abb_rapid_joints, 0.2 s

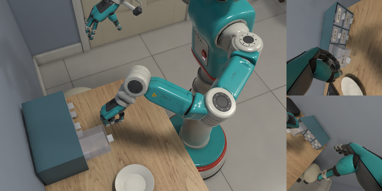R joints 128 3 -73 57 -105 101 -128, 415 14 297, 0 0 -100, 100 0 0, 63, tips 10 -8 81, 14 69 82, 3 70 83, -8 70 80, -19 69 68. L joints 94 43 -69 86 61 -82 15, 468 178 126, 3 28 -96, -95 32 7, 2, tips 11 -21 72, 12 -38 73, 4 -28 48, -7 -27 43, -14 -26 39. Torso joints 259. Camera 555 582 842, -23 -52 -82, -92 40 0
T_ROB_R: MoveAbsJ [128.4,3.0,-72.5,57.1,-105.0,100.7,-128.3], vmax, fine, tool0;
T_ROB_R: g_MoveTo 63.4;
T_ROB_R: Set_thumb [9.8,-7.6,81.3];
T_ROB_R: Set_index [13.9,69.4,82.1];
T_ROB_R: Set_middle [2.6,69.8,82.7];
T_ROB_R: Set_ring [-8.3,70.1,80.3];
T_ROB_R: Set_little [-18.6,68.6,67.6];
T_ROB_L: MoveAbsJ [94.3,42.6,-69.1,85.6,60.9,-81.5,15.2], vmax, fine, tool0;
T_ROB_L: g_MoveTo 2.0;
T_ROB_L: Set_thumb [11.2,-21.3,72.2];
T_ROB_L: Set_index [12.0,-38.1,73.1];
T_ROB_L: Set_middle [4.4,-28.4,48.3];
T_ROB_L: Set_ring [-6.6,-26.7,43.0];
T_ROB_L: Set_little [-14.3,-25.6,38.9];
Set_torso [258.6];

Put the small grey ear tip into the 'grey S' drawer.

T_ROB_L: MoveAbsJ [95.4,38.5,-69.8,76.3,60.7,-79.1,7.1], vmax, fine, tool0;
T_ROB_L: g_MoveTo 0.3;
T_ROB_L: Set_thumb [11.4,-22.8,71.7];
T_ROB_L: Set_index [12.2,-36.6,72.6];
T_ROB_L: Set_middle [4.3,-28.5,47.5];
T_ROB_L: Set_ring [-6.6,-26.8,42.6];
T_ROB_L: Set_little [-14.1,-25.6,39.0];
